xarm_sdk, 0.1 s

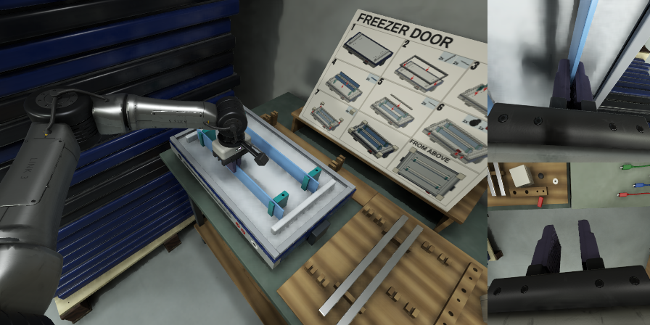R 304 -320 382, 39 0 -92, -1 -100 0, 25. L 520 387 114, 0 0 -100, -99 13 0, 3. Base. Head 44 48. Camera 217 55 625, 48 46 -74, 69 -72 0
right.set_servo_cartesian([303.7, -320.1, 382.4, 179.9, -23.0, -0.3])
right.set_gripper_position(229)
left.set_servo_cartesian([520.5, 386.7, 114.4, -180.0, -0.1, -97.7])
left.set_gripper_position(31)
base.move(0.0, 0.0, 0.0)
head.move(43.6, 48.1)

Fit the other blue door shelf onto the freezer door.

right.set_servo_cartesian([303.3, -320.7, 383.0, 179.9, -23.0, -0.3])
left.set_servo_cartesian([519.8, 386.0, 111.3, -180.0, 0.0, -97.7])
left.set_gripper_position(158)
base.move(0.0, -0.1, 0.0)
head.move(43.5, 48.1)
